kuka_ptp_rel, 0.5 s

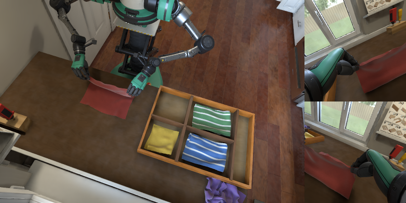R joints 41 63 -49 124 21 -37 70, 538 -126 850, 33 42 -85, 91 9 40, 0, tips 16 39 126, 22 49 125, 4 46 125, -13 47 122, -27 48 110. L joints 41 62 -48 124 20 -40 69, 543 135 848, 34 -36 -87, -92 8 -39, 0, tips 14 -44 124, 20 -51 126, 4 -50 127, -13 -47 122, -28 -49 109. Torso joints 190. Base. Camera 1051 363 1764, -47 -8 -88, -30 95 7

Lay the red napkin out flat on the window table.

R: PTP_REL {A1 10.61, A2 -3.48, A3 -5.86, A4 -8.01, A5 16.95, A6 -3.77, A7 -8.97}
R: SET_thumb({thumb_x 0.0, thumb_y 0.9, thumb_z 0.0})
L: PTP_REL {A1 8.93, A2 -4.89, A3 -3.55, A4 -8.58, A5 16.00, A6 -4.76, A7 -10.11}
